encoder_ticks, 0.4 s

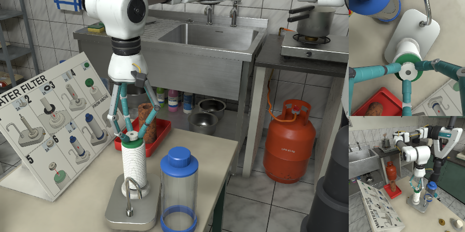R joints 87 11 -90 79 -93 89 -124, 510 93 202, 0 0 -100, 98 20 0, 22, tips 0 -17 199, 18 10 199, -14 8 199. Torso joints 493. Camera 229 685 618, 25 -83 -49, -96 -29 0
3039,2177,1026,2949,988,3062,640,22,0,-17,199,18,10,199,-14,8,199,493

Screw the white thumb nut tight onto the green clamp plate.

3039,2176,1027,2948,988,3062,641,4,0,-14,198,14,7,197,-10,6,197,493
